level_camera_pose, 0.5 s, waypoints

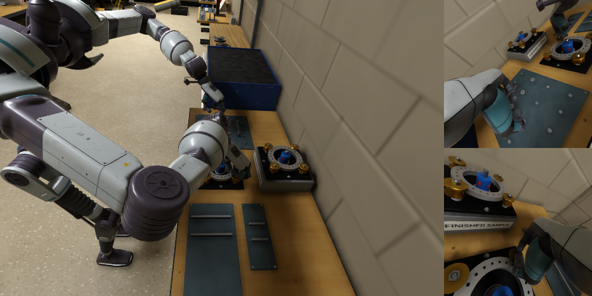R 118 703 611, 0 100 0, 76 0 -64, 0, tips 23 43 133, 27 71 136, 9 56 79. L 7 650 1002, 0 100 0, -93 0 38, 9, tips 24 -37 133, 27 -79 135, 8 -54 93. Base. Camera 1554, 6 66 75, 100 -8 0
R530676403500600500576500436000t500500500i500500500m500500500 L502662501500600500407500538009t500500500i500500500m500500500 B500500500

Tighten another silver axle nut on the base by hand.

R531676403499600500599501514009t500494500i499505500 Lt500501500
